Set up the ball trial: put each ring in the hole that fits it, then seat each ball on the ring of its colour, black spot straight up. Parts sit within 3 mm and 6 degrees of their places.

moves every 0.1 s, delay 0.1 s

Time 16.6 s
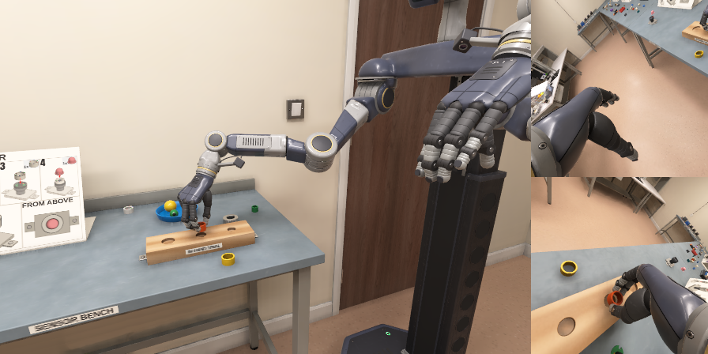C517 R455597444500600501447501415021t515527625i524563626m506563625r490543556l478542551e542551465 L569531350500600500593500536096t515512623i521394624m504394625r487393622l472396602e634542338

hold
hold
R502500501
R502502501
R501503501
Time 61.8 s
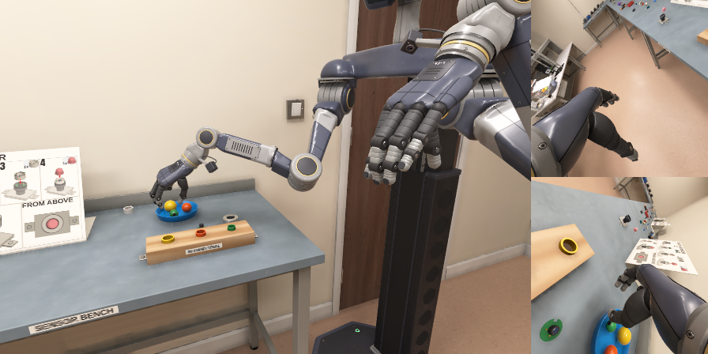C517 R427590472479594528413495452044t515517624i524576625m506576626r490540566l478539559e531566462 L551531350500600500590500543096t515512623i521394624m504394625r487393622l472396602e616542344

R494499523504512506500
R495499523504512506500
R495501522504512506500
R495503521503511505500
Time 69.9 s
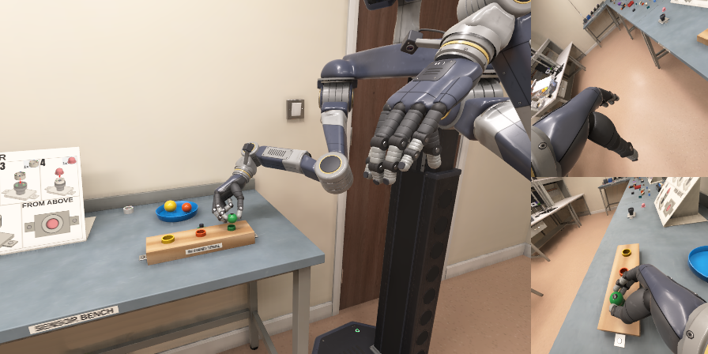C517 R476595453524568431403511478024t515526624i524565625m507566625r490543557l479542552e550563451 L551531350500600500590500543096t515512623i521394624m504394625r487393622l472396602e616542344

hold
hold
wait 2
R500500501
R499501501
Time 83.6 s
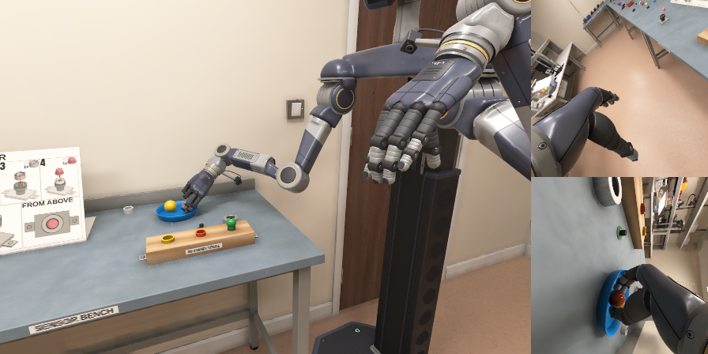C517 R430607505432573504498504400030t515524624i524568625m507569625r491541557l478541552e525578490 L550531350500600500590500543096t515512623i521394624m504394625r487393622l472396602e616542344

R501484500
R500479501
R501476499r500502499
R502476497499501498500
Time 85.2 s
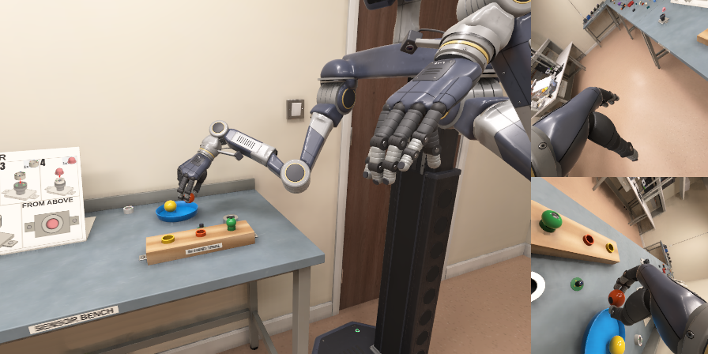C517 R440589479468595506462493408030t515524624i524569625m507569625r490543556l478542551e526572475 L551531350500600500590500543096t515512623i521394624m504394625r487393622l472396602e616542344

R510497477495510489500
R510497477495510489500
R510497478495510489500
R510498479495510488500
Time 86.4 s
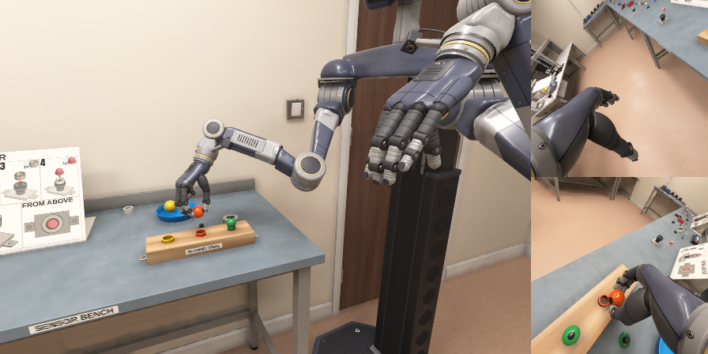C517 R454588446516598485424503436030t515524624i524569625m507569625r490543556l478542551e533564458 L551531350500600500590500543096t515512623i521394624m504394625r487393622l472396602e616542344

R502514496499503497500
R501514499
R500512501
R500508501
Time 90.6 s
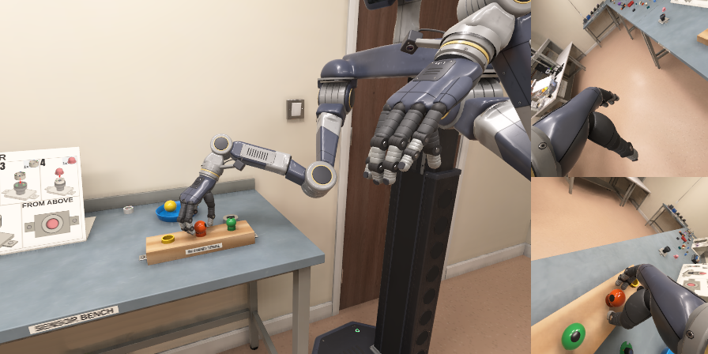C517 R455598444498600497437496422052t515513624i524580625m507580625r490540566l479539560e542572463 L551531350500600500590500543096t515512623i521394624m504394625r487393622l472396602e616542344

R502500501505490510500
R503500501505491510500
R503500500504491510500
R502500500504490510500
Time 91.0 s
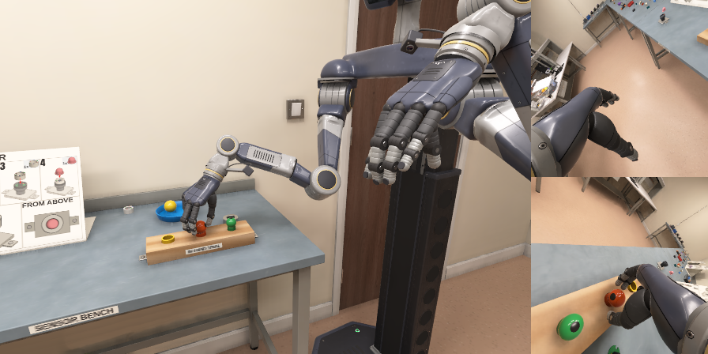C517 R455598444485599503449495414052t515513624i524580625m507580625r490540566l479539560e545575466 L551531350500600500590500543096t515512623i521394624m504394625r487393622l472396602e616542344

R502500501504490510500
R503500501504491510500
R503500501505491510500
R503500501505490510500
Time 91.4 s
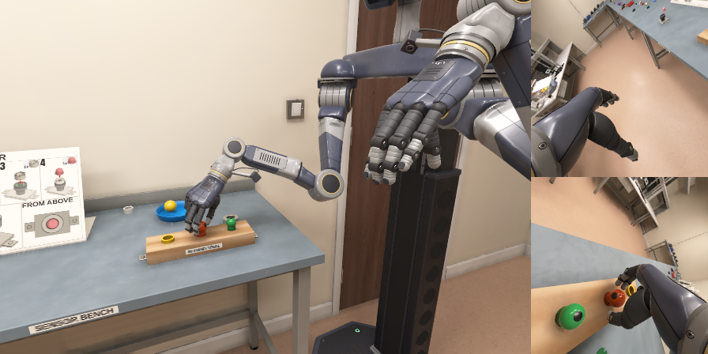C517 R456598444467594507465495407052t515513624i524580625m507580625r490540566l479539560e549579471 L551531350500600500590500543096t515512623i521394624m504394625r487393622l472396602e616542344

R502500502504490510500
R502500501504491510500e507506508
R502501501504491510500
R502500501504492509500
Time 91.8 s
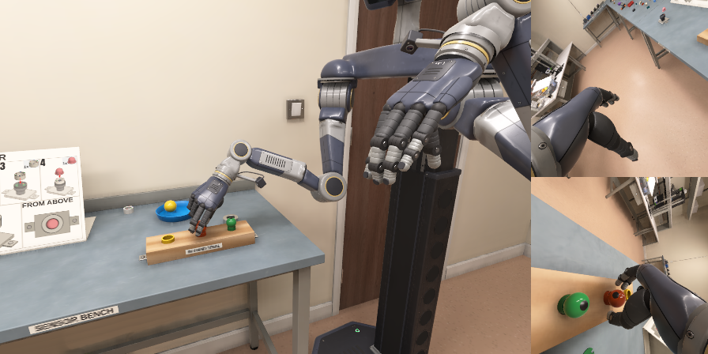C517 R456598444452587508480497402052t515513624i524580625m507580625r490540566l479539560e552582476 L551531350500600500590500543096t515512623i521394624m504394625r487393622l472396602e616542344

R502500502503494507500
R501500502502496504500
R501500502501498502500
hold
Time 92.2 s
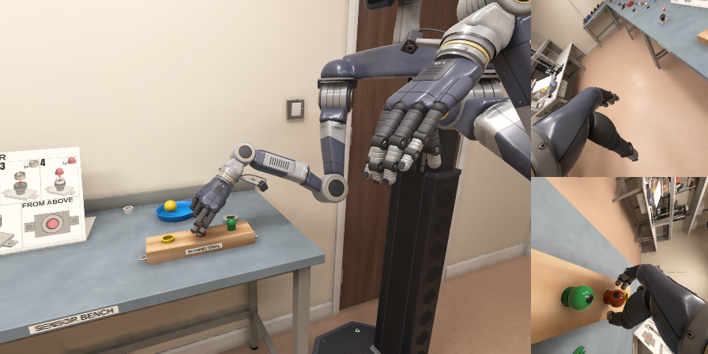C517 R456598444445583508486500401052t515513624i524580625m507580625r490540566l479539560e553584478 L551531350500600500590500543096t515512623i521394624m504394625r487393622l472396602e616542344

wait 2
Rt500505500i500495500m500495500
hold
Rt500505500i500495500m500495500
Rt500504500i500495500m500495500
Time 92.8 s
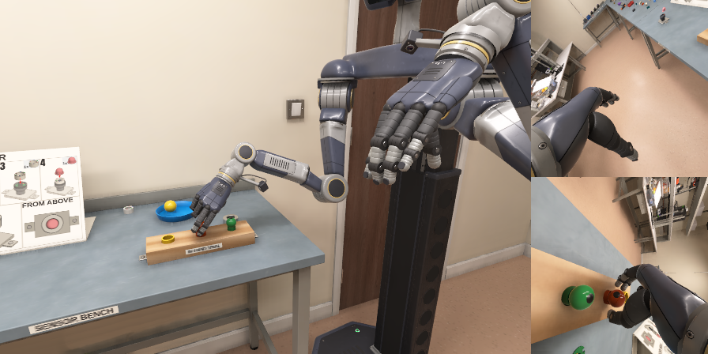C517 R456598444445583508486500401043t515517624i524575625m507576625r490540566l479539560e554584479 L551531350500600500590500543096t515512623i521394624m504394625r487393622l472396602e616542344

Rt500504500m500495500
Rt500504500i500496500m500495500
Rt500504500i500496500m500495500
Rt500504500i500496500m499500500
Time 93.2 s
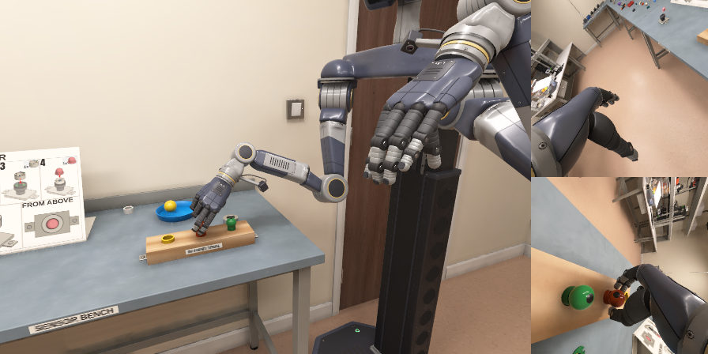C517 R456598444445583508486500401033t515522624i524570625m507570625r490540566l479539560e553584479 L551531350500600500590500543096t515512623i521394624m504394625r487393622l472396602e616542344

Rt500499500i500496500
Rt500502499i499500500m500498499
Rt500507499i499498500m500495499r500500499l500500499
Rt501507499m500496499r500500497l501500497
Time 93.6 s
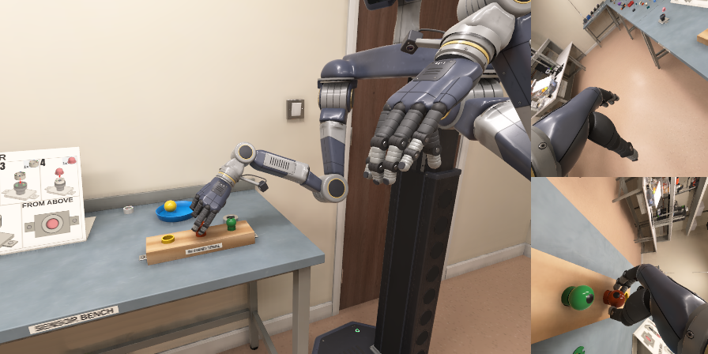C517 R456598444445583508486500401033t515522624i524568625m506570625r490540566l479539560e553584479 L551531350500600500590500543096t515512623i521394624m504394625r487393622l472396602e616542344

Ri500497499
Rt500506499m500496499r500500497l501500497
Rr500500497l500500497
Rt500507499
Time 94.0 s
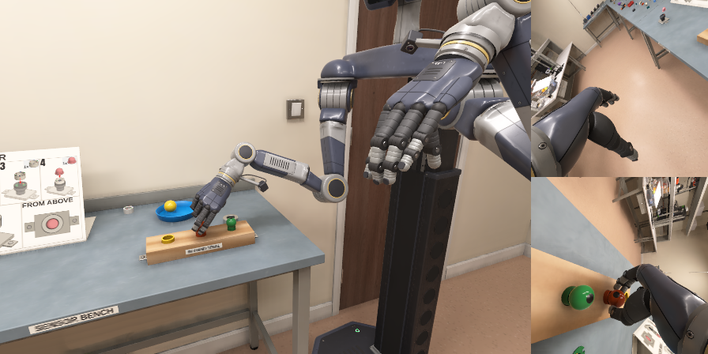C517 R456598444445583508486500401031t515523624i524568625m506569625r490540562l479539556e553584479 L551531350500600500590500543096t515512623i521394624m504394625r487393622l472396602e616542344

Rr500500497l500501498
Rl500501498
R501498501m500495499r500501498
R501497501t500508499l500501498
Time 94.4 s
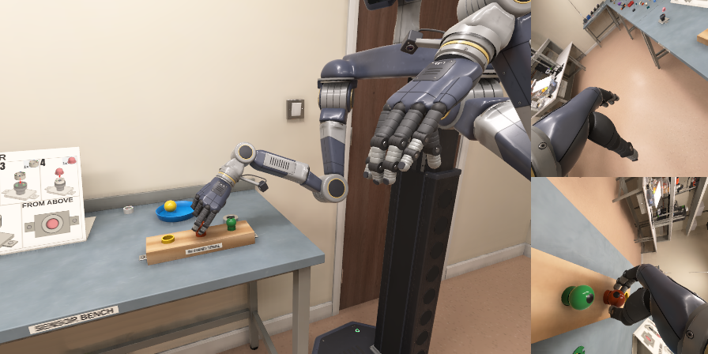C517 R456598444445583508486500401031t515523624i524569625m506569625r490540558l479540553e553584479 L551531350500600500590500543096t515512623i521394624m504394625r487393622l472396602e616542344

R500496500i499497499r499501498
R500496500t500508498l500501499
R500497501i499496499r500501499l500501499
R500497501500500499500m500495498
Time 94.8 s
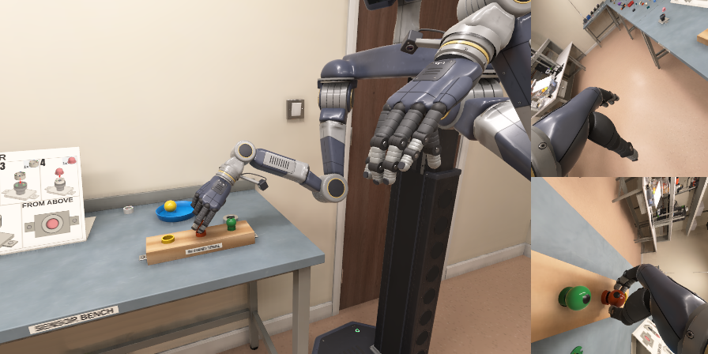C517 R456596443445583508486500401030t515523624i524568625m506569626r490541557l478541551e553584478 L551531350500600500590500543096t515512623i521394624m504394625r487393622l472396602e616542344

R500498502499501498500t500509498r500501499
R500499502498502495500
R499499502497503492500r499501499
R498499501496504490500
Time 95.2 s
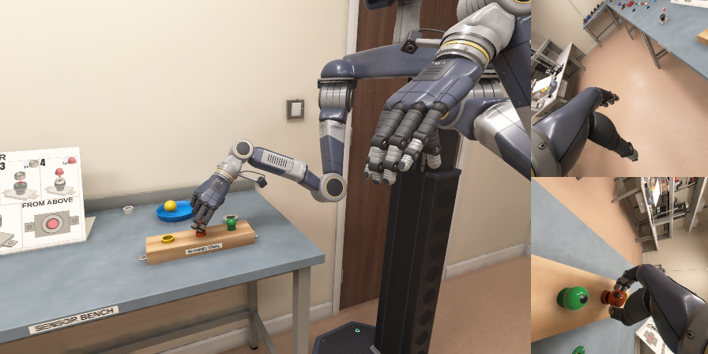C517 R456596444450586507484499401030t515523624i524568625m506569625r490542556l478542551e552583476 L551531350500600500590500543096t515512623i521394624m504394625r487393622l472396602e616542344

R498499501496504488500
R499498501496504486500
R499498502495505486500
R498499503495505487500e485486486
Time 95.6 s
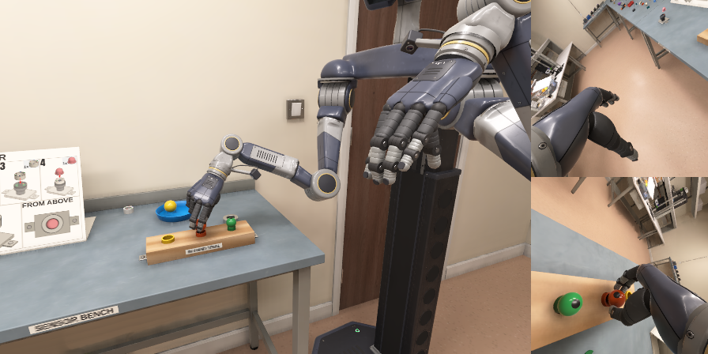C517 R456596444470595503476495403030t515523624i524568625m506569625r489543556l478542551e544577470 L551531350500600500590500543096t515512623i521394624m504394625r487393622l472396602e616542344

R498499503496505486500
R498499502496505486500
R498499502495505487500
R498499502495505487500
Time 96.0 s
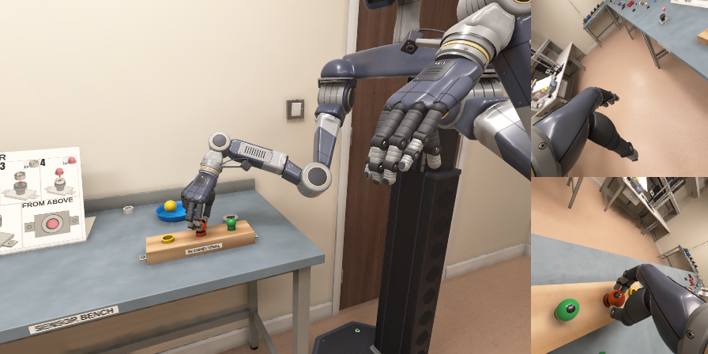C517 R455596444491600497467494406030t515523624i524568625m506569625r489543556l478542551e537571465 L551531350500600500590500543096t515512623i521394624m504394625r487393622l472396602e616542344

R497499503495505486500
R497500503495505486500
R498500502496505487500
R498500502496505487500
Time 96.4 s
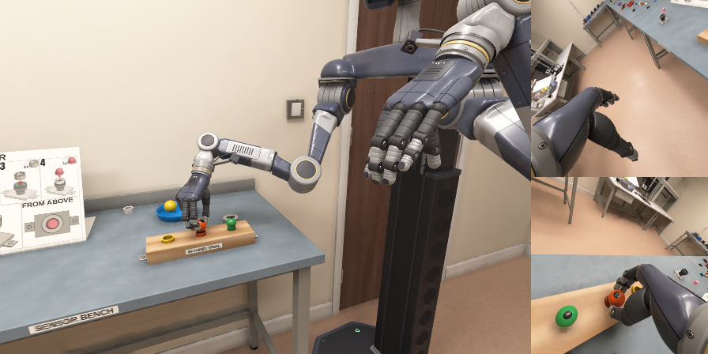C517 R455596444511599489459495409030t515523624i524568625m506569625r489543556l478542551e529567464 L551531350500600500590500543096t515512623i521394624m504394625r487393622l472396602e616542344

R498500502495505487500
R498500503495506486500
R499500502496506486500
R499500502496505487500
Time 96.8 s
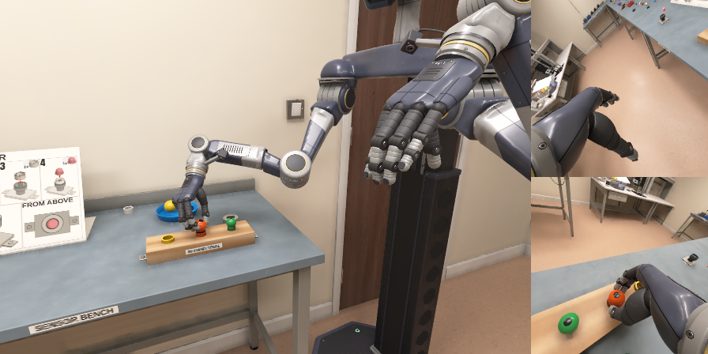C517 R455597444528594481451497413030t515523624i524568625m506569625r489543556l478542551e524564464 L551531350500600500590500543096t515512623i521394624m504394625r487393622l472396602e617542344

R499500502495505487500
R498500503495505487500
R498501502496504489500
R499501502497503492500
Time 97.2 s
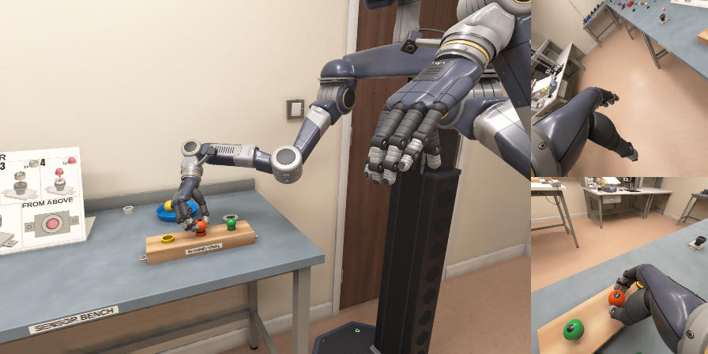C517 R454597444546584471445502417030t515523624i524568625m506569625r489543556l478542551e517559467 L551531350500600500590500543096t515512623i521394624m504394625r487393622l472396602e617542344

R500500502498502494500
hold
hold
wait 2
R501500501
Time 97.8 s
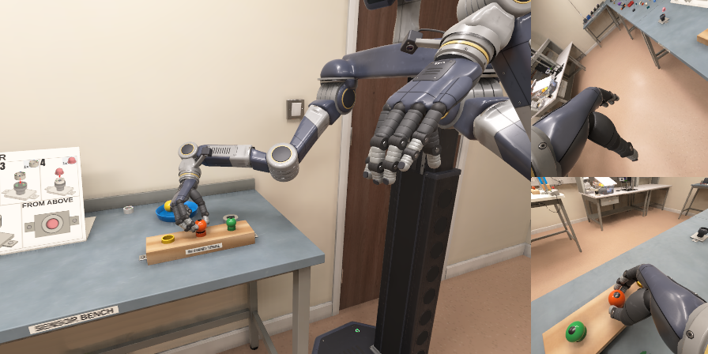C517 R454597444550581469443503418030t515523624i524568625m506569625r489543556l478542551e516559468 L551531350500600500590500543096t515512623i521394624m504394625r487393622l472396602e617542344

hold
R500500500
R500501501501500501500
R500501501
R501501501501500501500
R501501501
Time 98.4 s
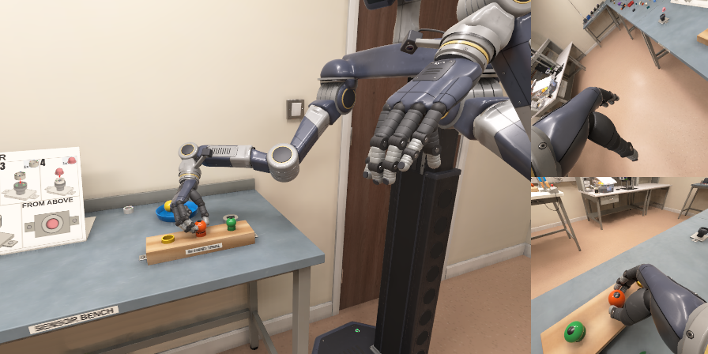C517 R454598444549582470443504418030t515523624i524568625m506569625r489543556l478542551e516559467 L551531350500600500590500543096t515512623i521394624m504394625r487393622l472396602e617542344

hold
R500500501500500501500
hold
hold
